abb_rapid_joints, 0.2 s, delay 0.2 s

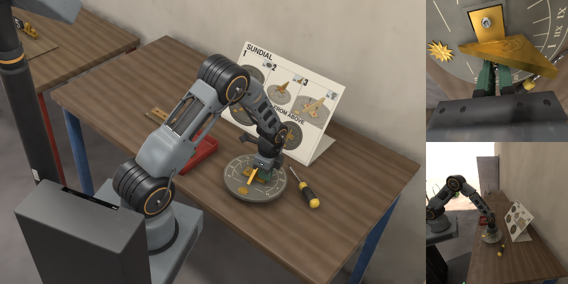R joints 26 43 105 0 32 -107, 463 -200 908, 1 0 -100, 99 -17 1, 10. Torso joints 595. Base. Camera -570 -413 1982, 69 27 -67, 39 -92 3
MoveAbsJ [26.4,43.2,104.9,0.2,31.6,-106.9], vmax, fine, tool0;
g_MoveTo 9.9;
Set_torso [595.2];
Set_base [0.0,0.0,0.0];

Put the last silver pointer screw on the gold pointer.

MoveAbsJ [26.7,44.3,104.4,0.2,30.9,-107.2], vmax, fine, tool0;
g_MoveTo 6.7;
